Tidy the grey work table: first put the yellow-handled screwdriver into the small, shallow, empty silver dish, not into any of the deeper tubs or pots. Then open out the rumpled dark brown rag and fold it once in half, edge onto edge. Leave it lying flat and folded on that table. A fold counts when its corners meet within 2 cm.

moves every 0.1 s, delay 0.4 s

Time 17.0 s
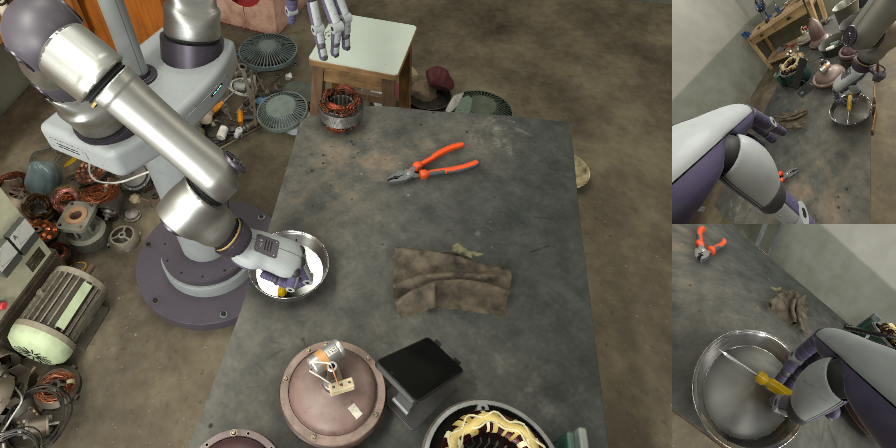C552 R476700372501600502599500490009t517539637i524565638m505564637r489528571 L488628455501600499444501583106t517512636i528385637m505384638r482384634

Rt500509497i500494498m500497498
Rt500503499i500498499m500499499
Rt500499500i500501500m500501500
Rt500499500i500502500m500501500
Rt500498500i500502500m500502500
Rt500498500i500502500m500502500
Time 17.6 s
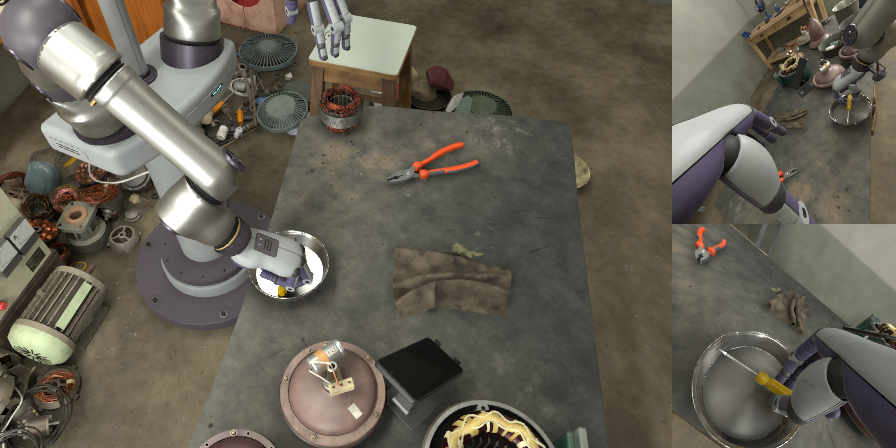C552 R476700372501600502599500490010t517538637i524565638m506564637r489528571 L488628455501600499444501583106t517512636i528385637m506384638r482384634

Rt500495500i500505500m500506500r500500503
Rr500501509
Rr500501512
Rr500502512
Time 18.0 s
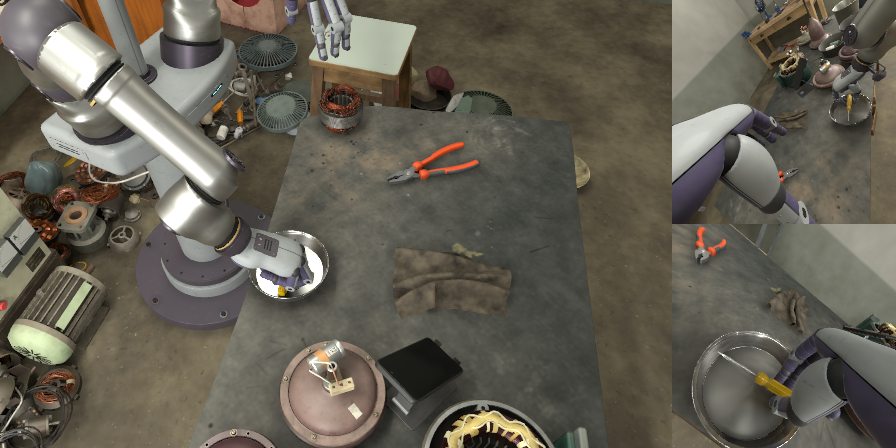C552 R476700372501600502599500490015t516536637i524568638m506566637r489528571 L488628455501600499444501583106t517512636i528385637m505384638r482384634

Rr500502508
Rr500501505
hold
Rr500500502
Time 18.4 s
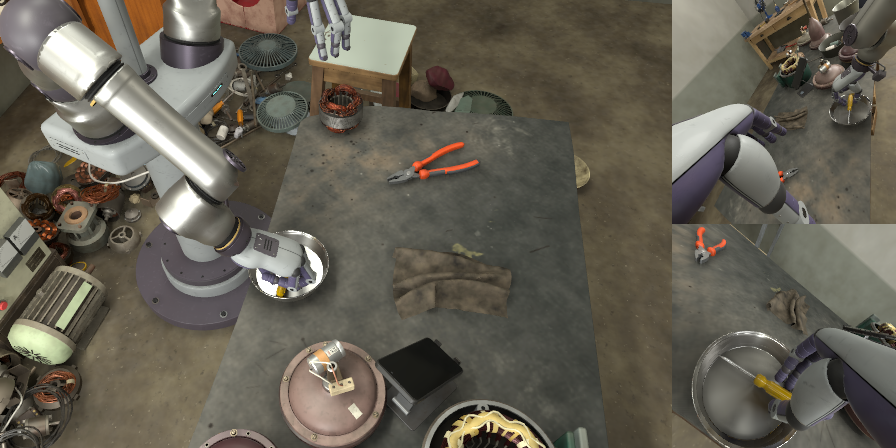C552 R476700372501600502599500490024t516532637i524572638m505571638r489529582 L488628455501600499444501583106t517512636i528385637m506384638r482384634

R500499500
R500491500
R501481501
R501475500
R503475499
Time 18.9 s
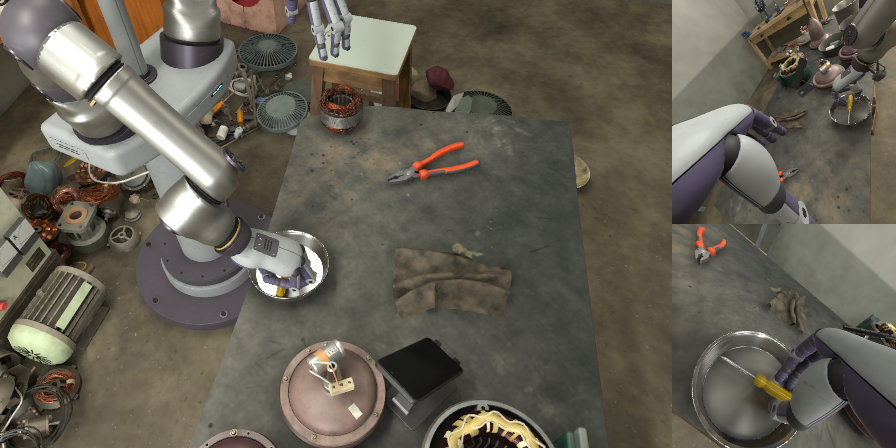C552 R476700372501600502599500490024t516532637i524572638m506572638r489530588 L488628455501600499444501583106t517512636i528385637m506384638r482384634

R512476498
R521478496
R521483495
R518488496
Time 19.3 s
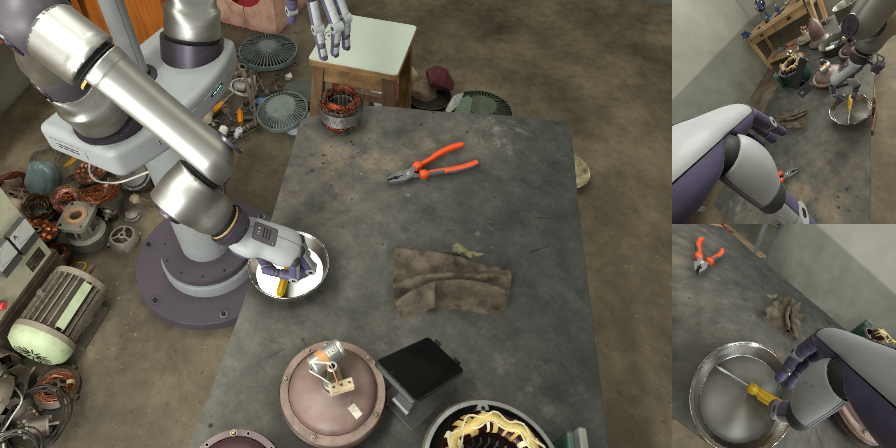C552 R477689371500600502599500490024t516532637i524572638m505572638r489530588 L488628455501600499444501583106t517512636i528385637m505384638r482384634

R511494498
hold
hold
hold
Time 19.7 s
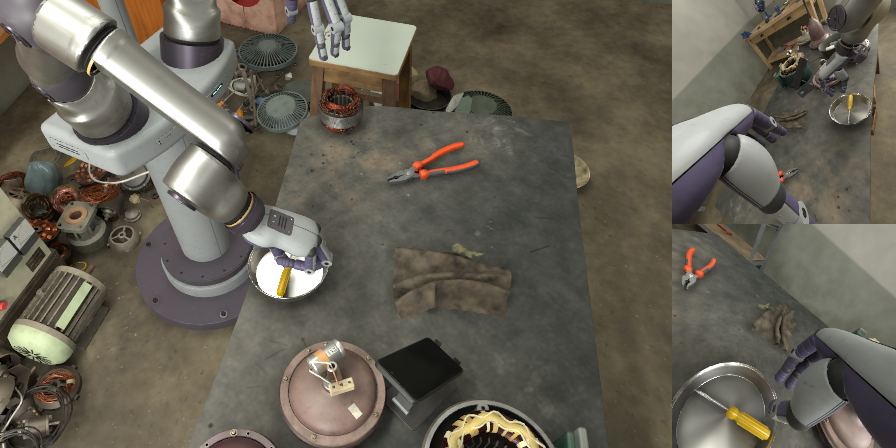C552 R485682370500600502599500490024t516532637i524572638m505572638r489530588 L488628455501600499444501583106t517512636i528385637m505384638r482384634

Rt500498501i500502501
Rt500489502i501512503m500492496
Rt500474502i503527502m500482489
Rt500464500i503535500m500474475
Rt500467497i503530497m500476473
Rm500485479
